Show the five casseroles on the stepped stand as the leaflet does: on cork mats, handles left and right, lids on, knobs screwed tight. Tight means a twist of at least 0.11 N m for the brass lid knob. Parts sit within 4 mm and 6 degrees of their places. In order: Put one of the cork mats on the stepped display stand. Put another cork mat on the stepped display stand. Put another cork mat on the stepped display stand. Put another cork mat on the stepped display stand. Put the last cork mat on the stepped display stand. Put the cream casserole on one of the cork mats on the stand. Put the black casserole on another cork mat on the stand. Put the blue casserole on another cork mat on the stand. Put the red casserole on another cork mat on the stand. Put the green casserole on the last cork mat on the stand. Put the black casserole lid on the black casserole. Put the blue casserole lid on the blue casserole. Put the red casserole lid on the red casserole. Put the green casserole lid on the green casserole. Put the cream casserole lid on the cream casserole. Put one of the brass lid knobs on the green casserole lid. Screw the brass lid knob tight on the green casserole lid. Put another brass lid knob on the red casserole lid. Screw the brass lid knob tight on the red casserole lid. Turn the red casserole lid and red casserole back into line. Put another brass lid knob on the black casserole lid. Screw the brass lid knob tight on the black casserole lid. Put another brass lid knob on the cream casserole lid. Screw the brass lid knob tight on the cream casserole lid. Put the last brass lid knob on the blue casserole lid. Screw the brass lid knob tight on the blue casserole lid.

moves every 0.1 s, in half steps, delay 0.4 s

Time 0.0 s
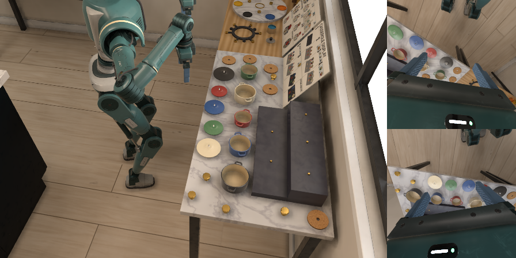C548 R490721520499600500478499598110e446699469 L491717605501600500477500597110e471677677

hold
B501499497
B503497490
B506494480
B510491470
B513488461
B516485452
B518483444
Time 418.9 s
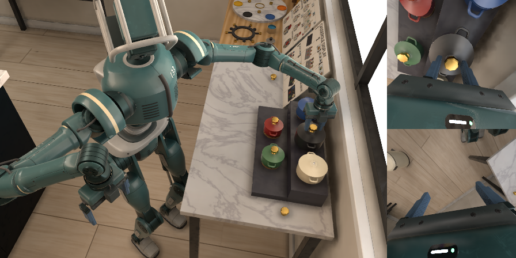C548 R445714364500600501562499579110e378692367 L622762481500600499599500513046e570709535

Re498496502 L500498500500398500500e500504498
L500500498500400500500e498504498
L500502498498398500500e500504498
L502502500500398500500
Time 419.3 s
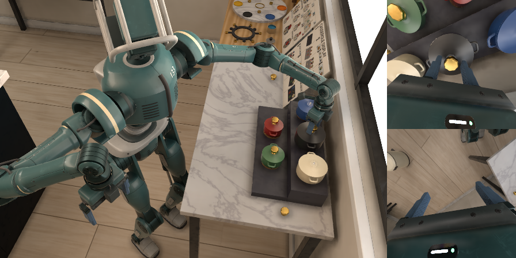C548 R445714364500600501562500579110e378693366 L623762481500600500563500578046e570710535

L500500502500400500500
L498500500500398500500
L500500502500398500500
L500500500500398500500
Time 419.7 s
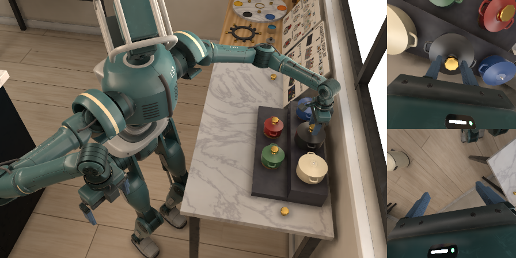C548 R445714364500600501562499579110e378692367 L623762480501600500490500599046e570711534

L500500500500398500500e500500502
L500500500500398500500e500498502
L500500500500400500500e500502500
L500502498500404500500
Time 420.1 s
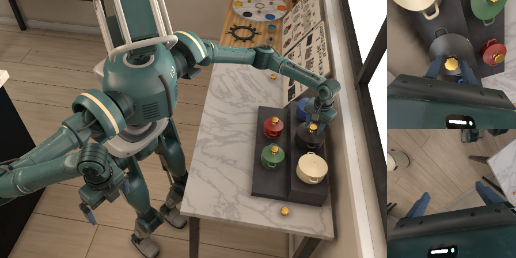C548 R445714364500600501562499579110e378692367 L624762481501600500424500565046e570712534

L500500500500434500500
L500498500500466500500
L500498500500486498500
hold
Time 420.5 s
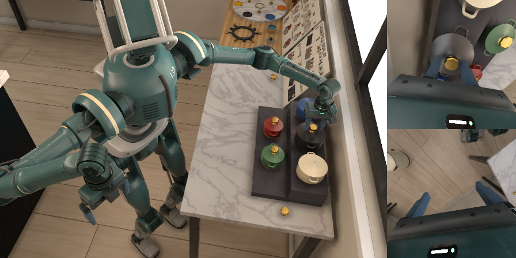C548 R445714364500600501562499579110e378693367 L624762482500600501400500494046e569713534

L500500500500500500500
hold
hold
L500500500500500500460
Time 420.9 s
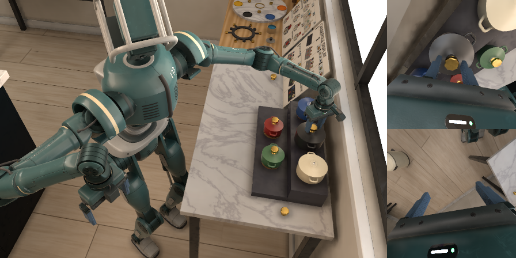C548 R445714364500600501562499579110e378693366 L623761482500600501408501461046e569713534

L500500500500500500460
L500500500500500500460
L500500500500500500466
hold
hold
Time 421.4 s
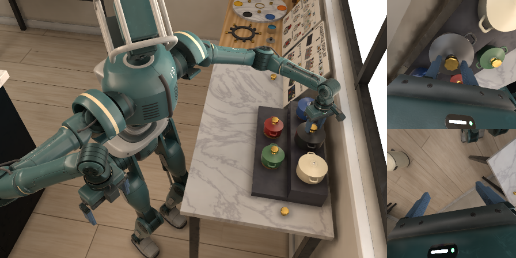C548 R445714364500600501562499579110e378693366 L623761482500600501408501461043e569713534

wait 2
L500504500500512500500
L500506500500530500500
L500506500500562500500
L500506500500592500500
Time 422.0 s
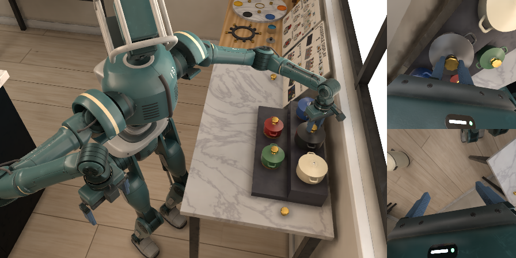C548 R445714364500600501562499579110e378693366 L623761482500600501408501461031e569713534

L500506500500606500500
L500506500500608500500e502492502
L500508500500608500500e502490502
L500508500500608500500
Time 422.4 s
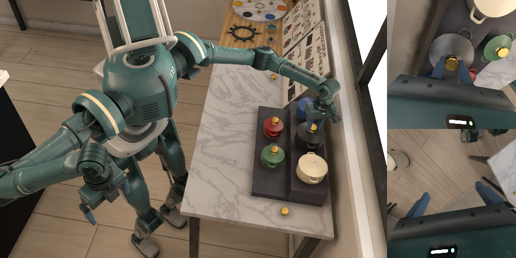C548 R445714364500600501562499579110e378693366 L624761482501600501400501494031e569713534

L500508500500610500500
L500508500500612500500
L500508500500610500500
L500508500500610500500
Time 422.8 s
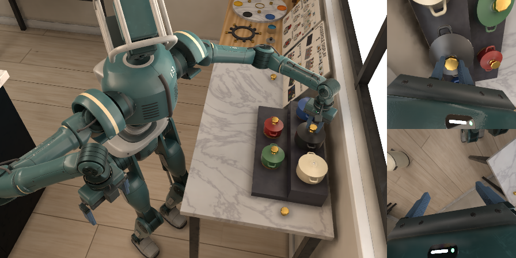C548 R445714364500600501562499579110e378692367 L624762481501600500426501568031e570712534

L500508500500608500500e502492500
Re502502498 L500508500500608500500
L500508500500610500500
L500506500500612500500
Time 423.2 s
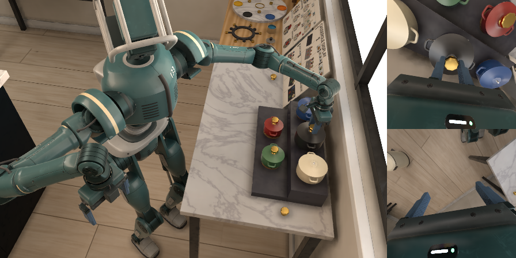C548 R445714364500600501562499579110e378692367 L623762481501600499500501600031e570711534

L500508500500610500500
L500508500500610500500
L500508500500608500500e502492502
Re500502500 L498508500500608500500
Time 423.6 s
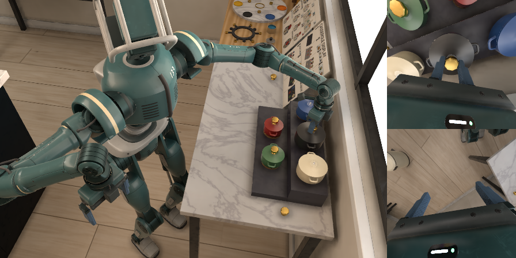C548 R445714364500600501562499579110e378692367 L622762481500600499573501569031e570710535

L498508500500610500500
L498508500500610500500
L498506500500610500500
L498506500500610500500
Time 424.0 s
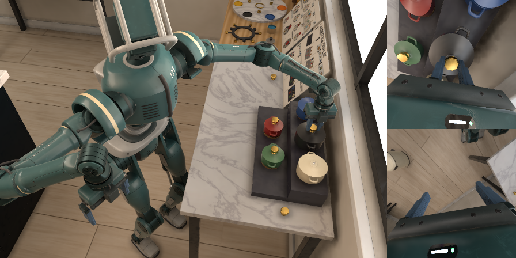C548 R445714364500600501562499579110e378693366 L622762481499600499600500494031e570709535

L500506500500610500500
L500506500500610500500
L500506500500610500500e500494502
L500508500500602500500e502492500
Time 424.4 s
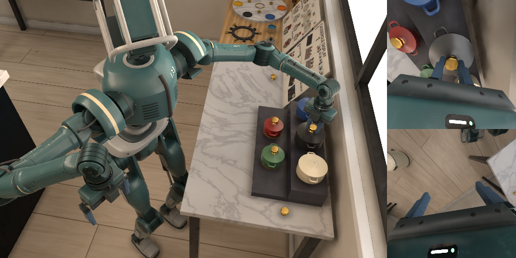C548 R445714364500600501562499579110e378692367 L622762482500600500564500423031e570708535

L500506500500572500500
L500506500500536500500
L500506500500514500500
hold
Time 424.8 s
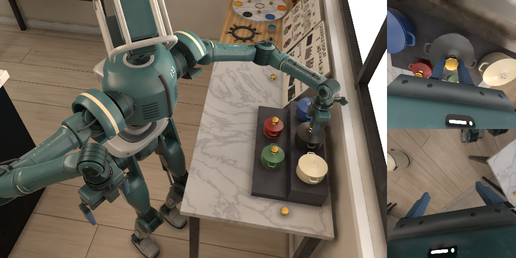C548 R445714364500600501562499579110e378692367 L622762482500600501487501401031e570708535

L500506500500502500500
hold
hold
L500504500500500500515
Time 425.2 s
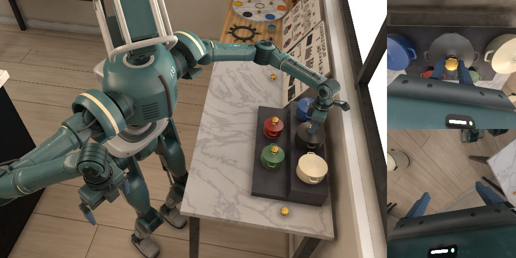C548 R445714364500600501562499579110e378692367 L623762482500600501463501407031e570707535

L500502500
L500500500500496500500
L500498500500486500500
L500498500500452500500
L500498500500418500500
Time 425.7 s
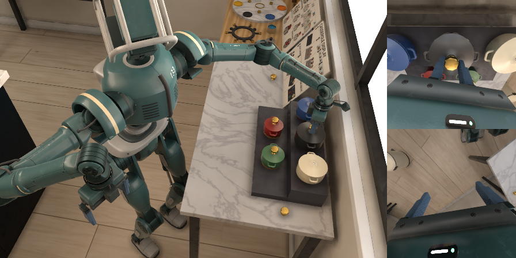C548 R445714364500600501562499579110e378693367 L623762482500600501462501407036e570707535

L500500500500404500500
L500500502500400500500
L500500502500398500500
L500500500500400500500e500498502
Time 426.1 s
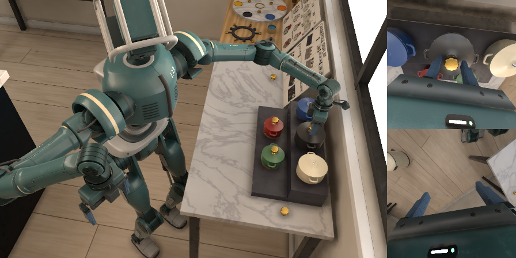C548 R445714364500600501562499579110e378693367 L623762482499600501479501402046e570707535

Re500498500 L500500498500400500500e500496500
L500498498500398500500
L500500500500400500500
L500502500500400500500
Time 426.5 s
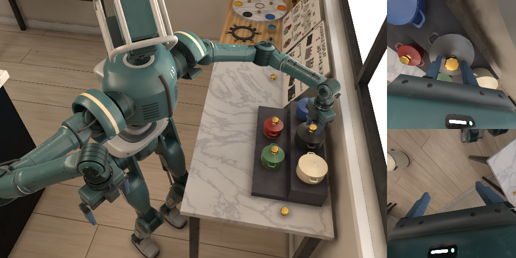C548 R445714364500600501562499579110e378693367 L622762482499600500551501414046e570709535

L500500500500398500500
L500500500500400500500
L500500500500400500500e500498500
L500500500500398500500e500496500
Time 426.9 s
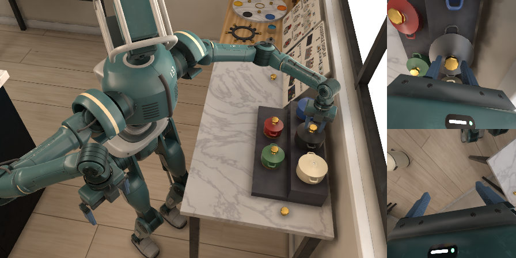C548 R445714364500600501562499579110e378692367 L622762481499600499596500473046e570709535

L500500500500400500500
L498502500500400500500
L500500500500400500500
L500500498500400500500
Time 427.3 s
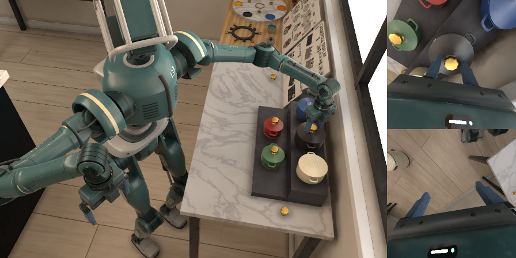C548 R445714364500600501562499579110e378692367 L622762481500600499588500548046e570710535

L500502498500398500500
L500500500500404500500e500500502
L500500502500434500500e501496504
Re500502500 L500498500500468500500
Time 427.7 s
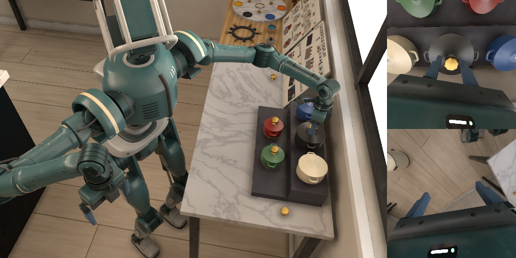C548 R445714364500600501562499579110e378691367 L623761481501600500531500595046e570710535

L498500500500488500500
hold
hold
hold
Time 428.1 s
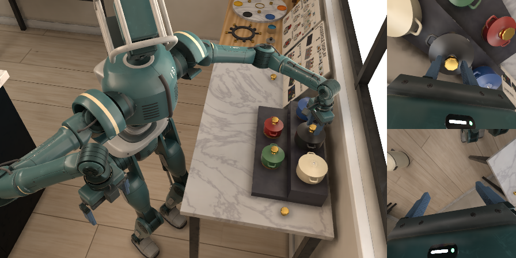C548 R445714364500600501562499579110e378693366 L623762481501600500466500594046e570711534

L502500500500500500460
L502500500500500500460
L500500498498500500460
hold
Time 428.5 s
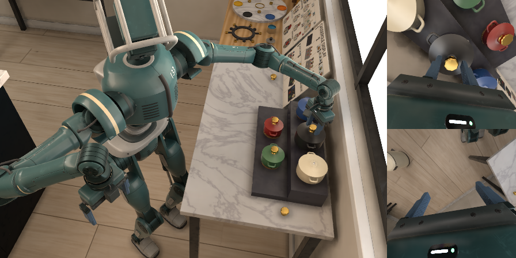C548 R445714364500600501562499579110e378692367 L623762481501600500461500592046e570711535

hold
hold
hold
hold
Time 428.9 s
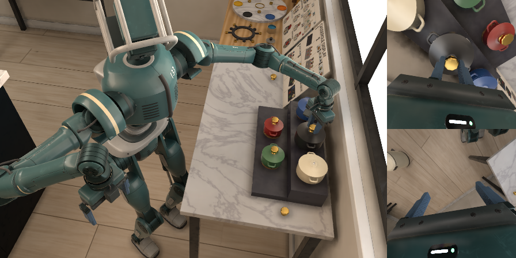C548 R445714364500600501562499579110e378692367 L623762481501600500461500592031e570711535

L500504500500512500500
L500506500500528500500
L500506500498556500500
L500506500498582502500
L500508500500594502500
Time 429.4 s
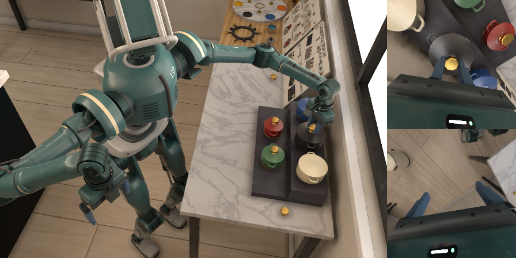C548 R445714364500600501562499579110e378692367 L623762481501600500461500592031e570711534

L498508498500598500500
L500508500500598500500
L500508500500596502500
L500506500500598502500
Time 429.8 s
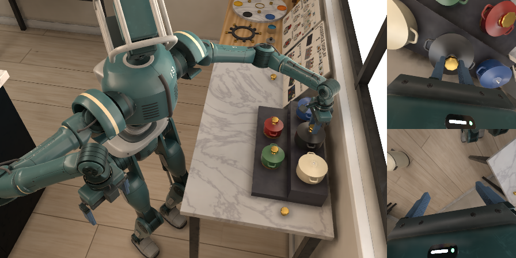C548 R445714364500600501562499579110e378692367 L623762481501600500499500600031e570711534

L500506500500596500500e499492504
Re500500500 L500506500500596500500
L500506500500596502500
L502506500500598502500
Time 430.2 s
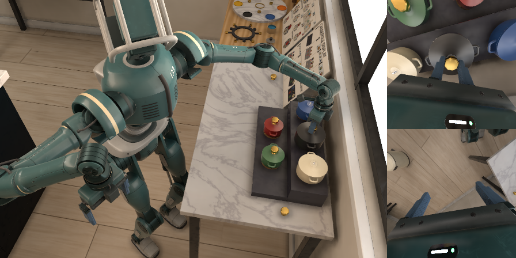C548 R445714364500600501562499579110e378692367 L623762480500600499566500575031e570710534

L500506502500598500500
L500506502500598500500
L500506502500592500500e502492500
Re500500500 L500508502502574500500
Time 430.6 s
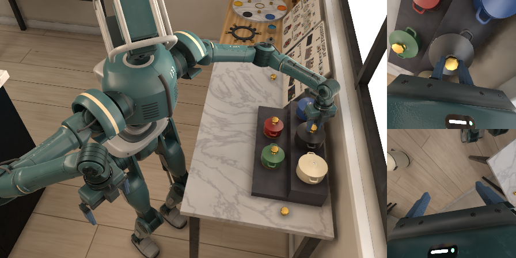C548 R445714365500600501562499579110e378692367 L622762481500600499599500514031e570709535

L500508502500552500500
L500510502500534500500
L500512502502522500500
L500512502502514500500
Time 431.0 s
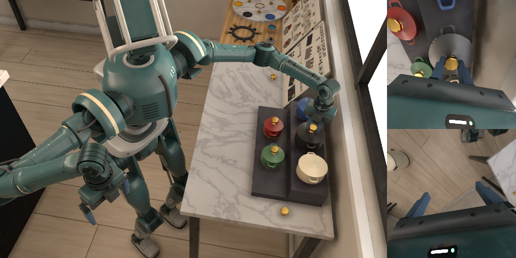C548 R445714364500600501562499579110e378692367 L622762481499600499584500445031e570709535

L500512502500508500500
L500514502
L500514502502504500500
hold
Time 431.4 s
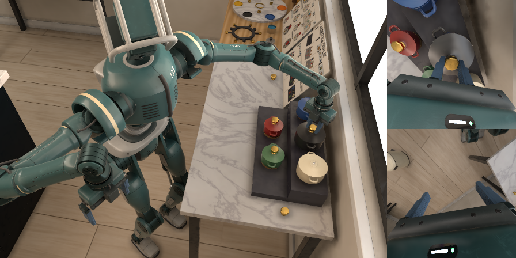C548 R445714364500600501562499579110e378692367 L622762482500600500565500424031e570708535

hold
L500514502500508502500
L500514502500516502500
L500514500502518500500
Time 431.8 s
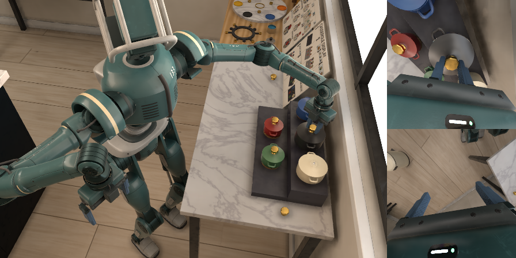C548 R445714364500600501562499579110e378692367 L622762482500600500562500421031e570708535

L500514500502516500500
L500514500500512500500
hold
hold
